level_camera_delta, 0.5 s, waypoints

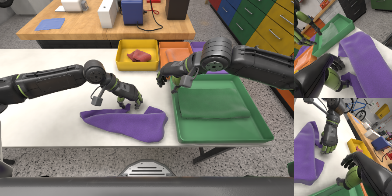R 82 389 322, 0 100 1, -77 0 64, 40, tips 15 19 124, 21 75 125, 4 74 125, -13 75 121, -27 77 109. L -78 490 294, -5 100 -1, -100 -5 -3, 41, tips 15 -19 124, 21 -74 125, 4 -74 125, -12 -75 122, -28 -77 109. Base. Head 0 55. Camera 511, 0 82 57, 100 0 0

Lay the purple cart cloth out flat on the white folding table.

R500500500500500500501t500500500i500500500m500501500r500500500l500500500 L500504500t500500500i499499500m500500500r500499500l500499500 B500500500
